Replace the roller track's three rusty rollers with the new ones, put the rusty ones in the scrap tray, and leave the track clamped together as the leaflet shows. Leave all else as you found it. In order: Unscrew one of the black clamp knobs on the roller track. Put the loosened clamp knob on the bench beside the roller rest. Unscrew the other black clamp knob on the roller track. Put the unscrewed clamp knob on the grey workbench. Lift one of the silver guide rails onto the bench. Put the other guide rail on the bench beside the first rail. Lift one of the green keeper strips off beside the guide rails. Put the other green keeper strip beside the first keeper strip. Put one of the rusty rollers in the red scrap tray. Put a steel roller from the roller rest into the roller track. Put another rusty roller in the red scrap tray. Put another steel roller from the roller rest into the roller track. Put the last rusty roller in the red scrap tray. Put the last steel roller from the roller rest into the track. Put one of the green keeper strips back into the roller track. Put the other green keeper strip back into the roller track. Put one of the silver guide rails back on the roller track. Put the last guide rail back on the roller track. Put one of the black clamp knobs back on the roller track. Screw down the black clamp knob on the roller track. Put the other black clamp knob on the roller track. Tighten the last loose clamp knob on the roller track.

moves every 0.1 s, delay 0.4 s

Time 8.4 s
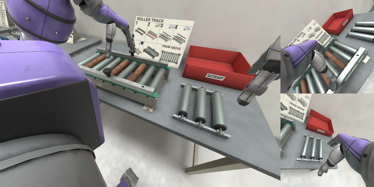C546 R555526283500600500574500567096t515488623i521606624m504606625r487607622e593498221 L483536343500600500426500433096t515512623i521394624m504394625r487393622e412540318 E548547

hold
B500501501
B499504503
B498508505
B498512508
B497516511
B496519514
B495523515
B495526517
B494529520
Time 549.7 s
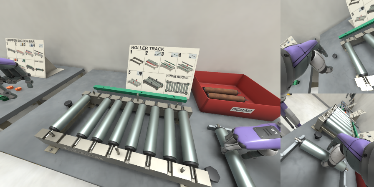C539 R577583280500600500403500522029t515516624i514577625m507544574r490541565e623526209 L396542314500600500500500400026t515482624i515424625m507457574r490460566e371523226 E500539

R500504499
hold
hold
hold
Rt500505500i501495500
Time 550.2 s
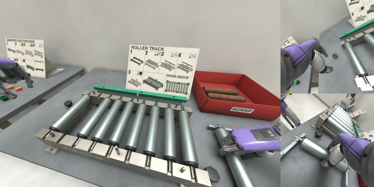C539 R577586280500600500402500522029t515516624i514577625m507544574r490541565e623526210 L396542314500600500500500400026t515482624i515424625m507457574r490460566e371523226 E500539

hold
Rt500505500i500495500
Rt500504500i500495500
Rt500499500i500495500
Rt500505499i501494499
Rt501517496i502484496m500500497r500500498
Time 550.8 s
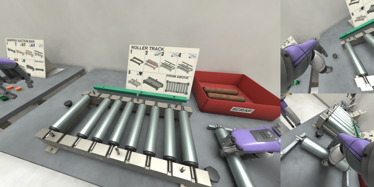C539 R577586280500600500403500522024t515520624i515573625m507544574r490541565e623526209 L396542314500600500500500400026t515482624i515424625m507457574r490460566e371523226 E500539

Rt502527492i503475492r500500497
R500500500t503528491i504473491m500500497
Rt503529491i504472490m500500497r500500497
Rm500500497r500500497
Rm500500497
Rm500500497r500500497
hold
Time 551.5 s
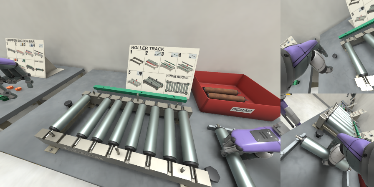C539 R577587280500600500403500522019t515523624i516571625m507544571r490541563e623526209 L396542314500600500500500400026t515482624i515424625m507457574r490460566e371523226 E500539

Rm500500497r500501497
hold
Rm500500497
R500499501m500501498r500501499
R500497501
R500494500
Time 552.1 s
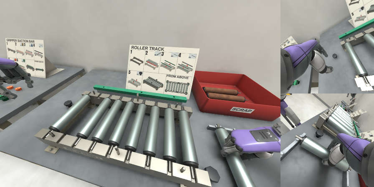C539 R577587280500600500402500522020t515523624i515570625m507544566r490541558e623526210 L396542314500600500500500400026t515482624i515424625m507457574r490460566e371523226 E500539

R500490499
R500487500
R500484500500500501500
R500484500
R500486500
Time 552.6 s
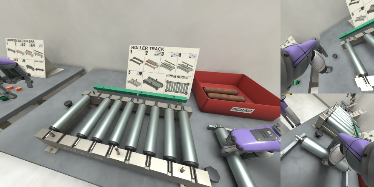C539 R577586280500600500402500522020t515523624i515570625m507545563r490543556e623526209 L396542314500600500500500400026t515482624i515424625m507457574r490460566e371523226 E500539

R500490500
R500494500
R499496500
hold
hold
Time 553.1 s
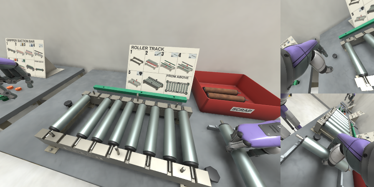C539 R577578280499600500402499522020t515523624i515570625m507545563r490543556e623526208 L396542314500600500500500400026t515482624i515424625m507457574r490460566e371523226 E500539

hold
R500496500
R500491500
R500486500
R499481501t502529491
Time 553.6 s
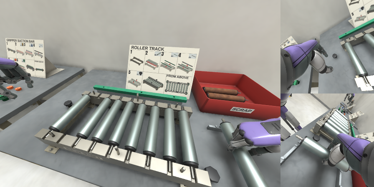C539 R577577280499600500402499522020t515523624i515570625m507545563r490543556e623525209 L396542314500600500500500400026t515482624i515424625m507457574r490460566e371523226 E500539

R498475501
R495470502
R487468504
R479468507
R471473510
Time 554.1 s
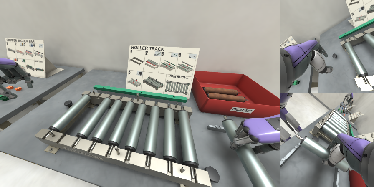C539 R576571280499600500402499522020t515523624i515570625m507545563r490543556e623525209 L396542314500600500500500400026t515482624i515424625m507457574r490460566e371523226 E500539

R465480513
R462486513
R462489512e498493536
R461492512
R460495511e493492538
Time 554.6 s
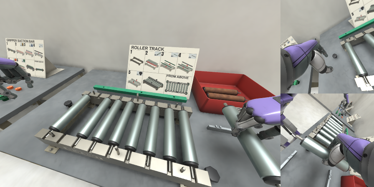C539 R568555283500600500402500522020t515522624i515570625m507545563r490543556e624524218 L396542314500600500500500400026t515482624i515424625m507457574r490460566e371523226 E500539

R459498510 Le500502501
R458498510e488492540
R460499510 Le500503501
R459499510e482488538
R459501510 Le500504502
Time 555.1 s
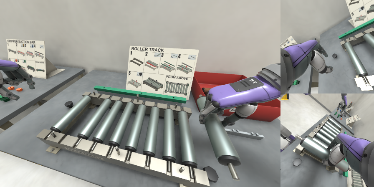C539 R549558290500600499403500523020t515523624i515570625m507545563r490543556e624529238 L399549316500600500499500400026t515482624i515424625m507457574r490460566e373529227 E500539

R459498511e477488537
R460500511 Le500504502
R459497511e471488534
R459500510 Le500503501
R459499510e468490529
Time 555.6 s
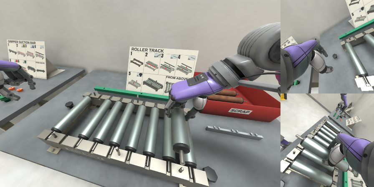C539 R526558296500600500403500523020t515523624i515570625m507545563r490543556e615527260 L399550316500600500499500400026t515482624i515424625m507457574r490460566e373530227 E500539

R459501510t501529491
R459498511
R460501510e464494522
R460500510
R459499510
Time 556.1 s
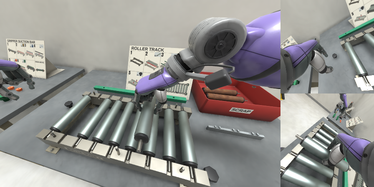C539 R504557301500600499403500523020t515522624i515570625m507545563r490543556e599520279 L399549316500600500499500400026t515482624i515424625m507457574r490460566e373529227 E500539

R459498510
R459499511e460495513
R459499511
R459499510
R459500510
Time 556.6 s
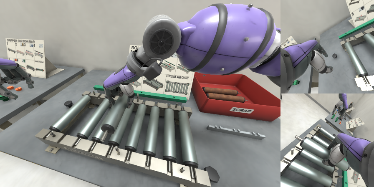C539 R479551307500600499402500522020t513523624i515570625m507545563r490543556e576511292 L396542315500600500500500400026t515482624i515424625m507457574r490460566e371523226 E500539

R459499511e459499503
R460500511t504528491 Le500503501
R462505509
R465511508
R476522506
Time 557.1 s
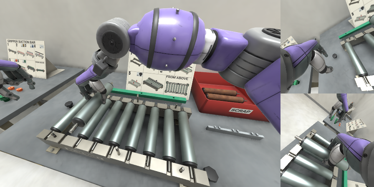C539 R459558313500600499403500523020t513523624i515570625m507545563r490543556e556517297 L399549316500600500499500400026t515482624i515424625m507457574r490460566e373530227 E500539

R488525504
R496524502
R500520501
R501514500
R500509500
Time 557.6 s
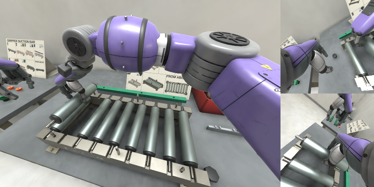C539 R437557317500600499402500522020t514523624i515570625m507545563r490543556e533513298 L396543315500600500500500400026t515482624i515424625m507457574r490460566e371524226 E500539

R500504500
hold
hold
hold
hold
